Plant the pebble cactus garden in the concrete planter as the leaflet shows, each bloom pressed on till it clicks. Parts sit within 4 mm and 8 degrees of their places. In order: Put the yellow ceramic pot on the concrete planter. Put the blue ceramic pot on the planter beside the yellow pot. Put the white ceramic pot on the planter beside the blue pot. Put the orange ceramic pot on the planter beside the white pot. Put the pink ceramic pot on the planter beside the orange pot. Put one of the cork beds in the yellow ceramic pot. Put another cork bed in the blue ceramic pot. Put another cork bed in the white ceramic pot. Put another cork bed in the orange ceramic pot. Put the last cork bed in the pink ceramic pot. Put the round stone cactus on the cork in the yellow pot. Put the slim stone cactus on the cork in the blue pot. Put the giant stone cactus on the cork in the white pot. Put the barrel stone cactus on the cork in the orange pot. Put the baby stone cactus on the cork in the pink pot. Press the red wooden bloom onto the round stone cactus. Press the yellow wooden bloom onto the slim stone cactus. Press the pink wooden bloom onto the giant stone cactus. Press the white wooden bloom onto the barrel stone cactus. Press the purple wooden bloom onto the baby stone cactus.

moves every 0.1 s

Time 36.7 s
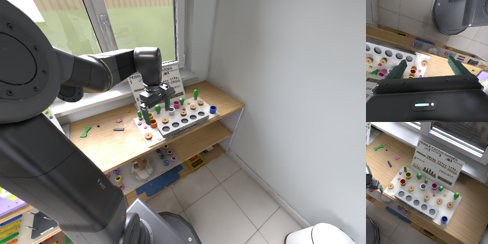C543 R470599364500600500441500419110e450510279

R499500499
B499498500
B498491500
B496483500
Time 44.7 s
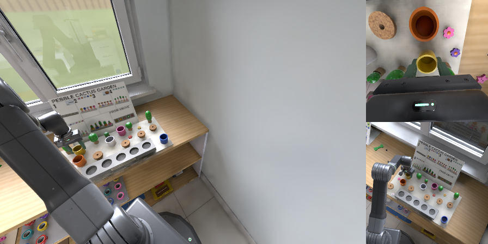C543 R346668368500600500415500447049e387546314

hold
hold
R501499499500500500490
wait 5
R500492500
R501484499
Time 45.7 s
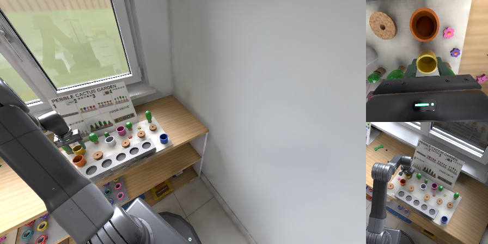C543 R346667368500600500415500447049e387545314

R504472496
R507464493
R513465487
R519474482
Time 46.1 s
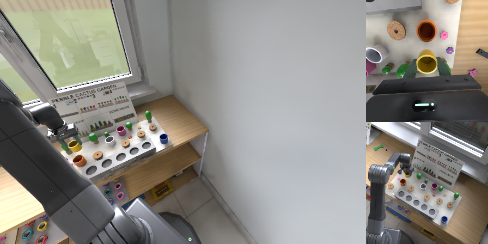C543 R349653365500600500415500447049e394536308

R525485476
R530494471
R534499467
R536502466
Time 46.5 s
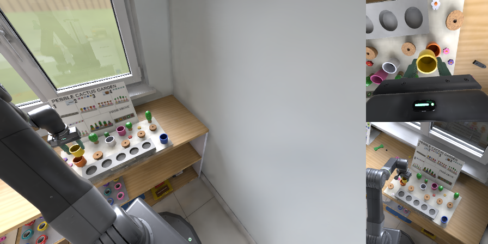C543 R359650355500600500415500447049e403527300

R536504466
R534507467
R529511472
R522514479
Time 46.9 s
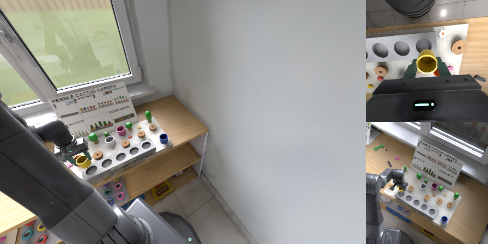C543 R375653340500600500415500447049e409521294

R512513488
R505510495
R502506499
hold
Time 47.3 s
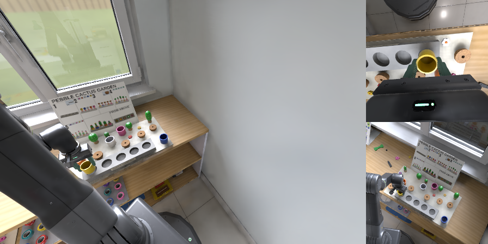C543 R379658336500600500415500447049e408522294

hold
hold
R500500499
R501502499
R502504500
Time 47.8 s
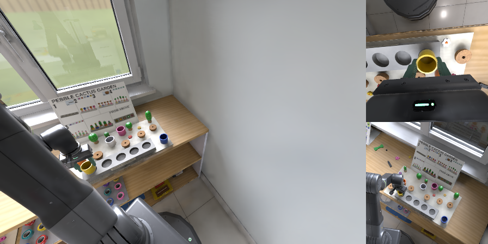C543 R379659336500600500415500447049e408522295

R501505500
R501505499
R501505499
R500505499
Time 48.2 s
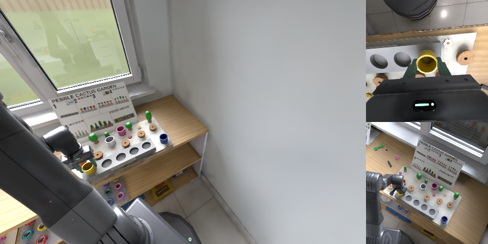C543 R379661336500600500415500447049e406524296

R500505499
R501505500
R501505499
R500504499
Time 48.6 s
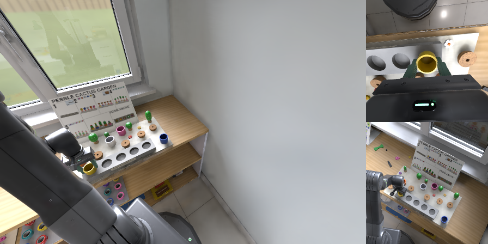C543 R379664336500600500415500447049e404525297

hold
hold
R501499499500500500514
R501499499500500500512
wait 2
